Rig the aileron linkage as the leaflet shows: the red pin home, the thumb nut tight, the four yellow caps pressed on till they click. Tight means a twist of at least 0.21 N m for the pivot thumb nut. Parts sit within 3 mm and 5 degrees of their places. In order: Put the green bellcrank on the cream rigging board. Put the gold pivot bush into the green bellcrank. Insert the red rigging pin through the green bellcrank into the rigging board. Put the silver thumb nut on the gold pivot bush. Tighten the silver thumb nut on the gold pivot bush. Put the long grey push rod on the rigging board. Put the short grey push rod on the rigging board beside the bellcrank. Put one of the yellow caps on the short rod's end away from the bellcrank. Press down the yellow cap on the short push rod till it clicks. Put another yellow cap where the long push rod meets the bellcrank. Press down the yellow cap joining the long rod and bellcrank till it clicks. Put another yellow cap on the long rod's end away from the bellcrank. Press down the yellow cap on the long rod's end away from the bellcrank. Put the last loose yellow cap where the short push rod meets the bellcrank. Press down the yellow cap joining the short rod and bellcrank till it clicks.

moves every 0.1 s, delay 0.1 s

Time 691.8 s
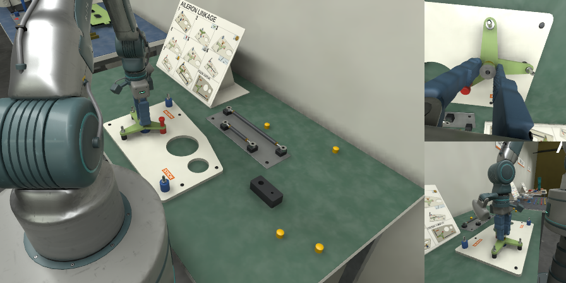C539 R443660474499600500482500598028e444516421

R506498497500561499500
R506499496500561499500
R505499495500561499500
R504499494500561499500
R503498494500554499500
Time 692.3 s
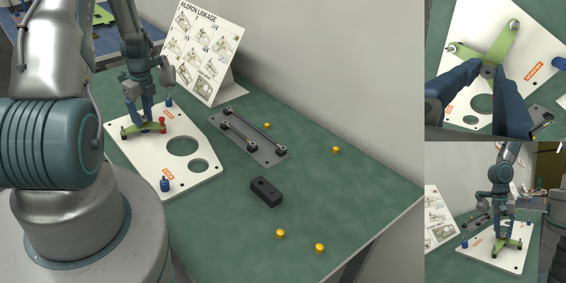C539 R447660473499600501580500560028e446515421

R502498495500542500500
R500498496500527500514
R500498498500513500510
hold
hold
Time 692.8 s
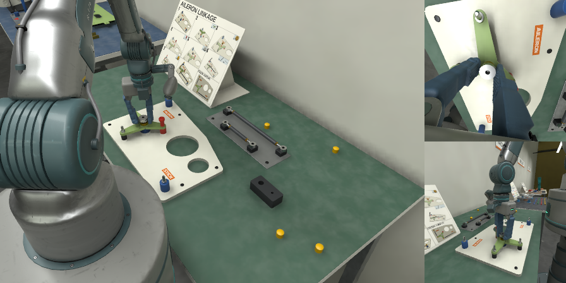C539 R447660471500600501598500520038e446515420

hold
hold
R500499499500496500500
R502499500500491500500
R502499503500478500500
R500499505500460500500
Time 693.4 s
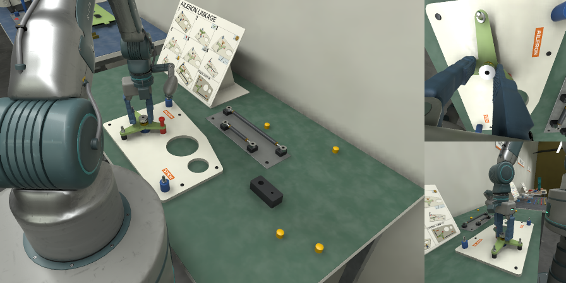C539 R448660472500600500594500535038e446515421

R496499506500447500500
R493498505501443500500
R492498503501443500500
R491498502501443500500
R491499500500442500500
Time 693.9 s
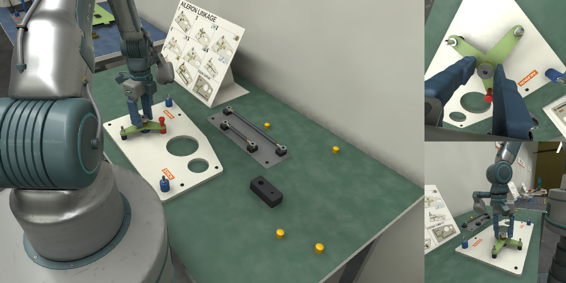C539 R445660475500600500531500595038e444517421

R491498499500442500500
R491498496500443500500
R491498494500443500500
R492498493500442501500
R494498492500442501500
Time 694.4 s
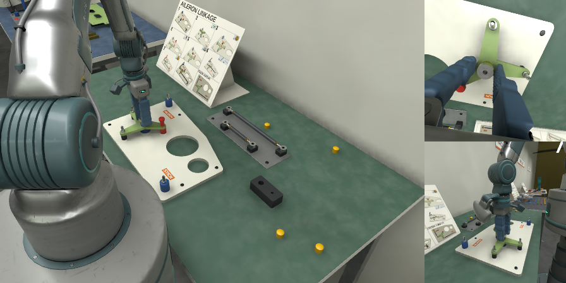C539 R440660474500600499433501574038e441516421

R496498491500443501500
R497499489500443500500
R499499489500443500500
R501499489500442500500
R504498491500442500500
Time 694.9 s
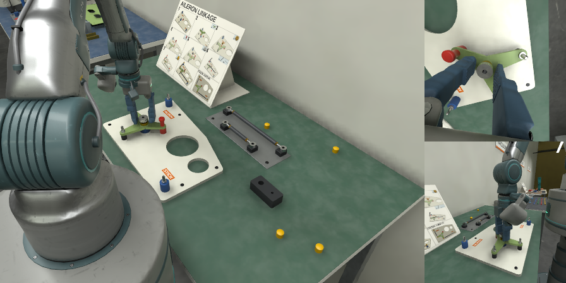C539 R439660470500600499402500479038e441514420

R506498491500443500500
R507499492500443500500
R507499494500443500500
R508499495499442500500
R509499497499442500500
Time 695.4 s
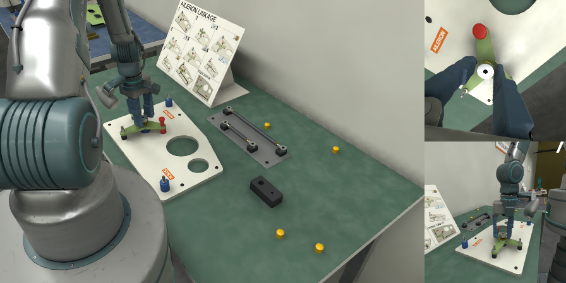C539 R442660466500600500480500402038e443513419

R509499499500443500500
R508498501500443500500
R508498502500442500500
R507498504500442500500
R505499505501449500500
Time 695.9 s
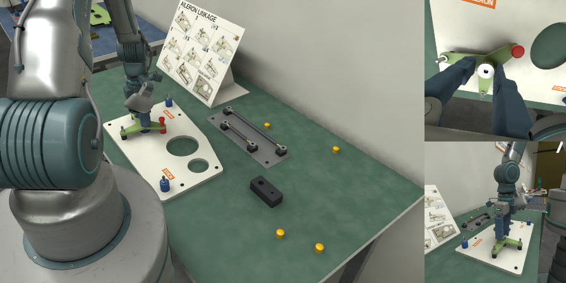C539 R447660467500600500575500434038e446513419

R501499506501459500500
R499499504500473499500
R499498501500488499500
hold
hold
